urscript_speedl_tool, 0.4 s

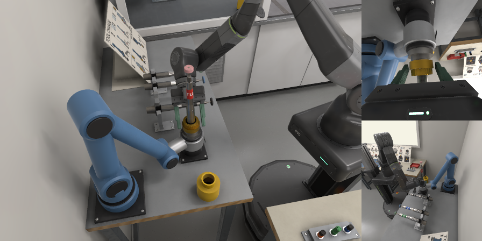R -1 601 519, 8 58 -81, 100 -1 9, 70. Camera 758, -4 75 67, 100 6 0

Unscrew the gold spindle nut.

speedl(in_tool([-0.003, -0.004, 0.003, 0.48, -0.01, 0.31]), a=5)
rq_move(93)
